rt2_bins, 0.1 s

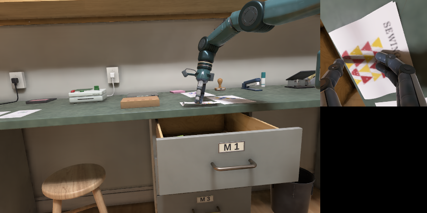R 570 310 204, -16 25 -96, 91 -33 -24, 49, tips 0 -54 122, 10 10 123, -10 9 123. Camera -228 532 336, 98 -8 -18, -9 -99 -5

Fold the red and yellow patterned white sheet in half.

0 128 128 128 127 127 130 137 128 128 128 128 128 128 128 128 128
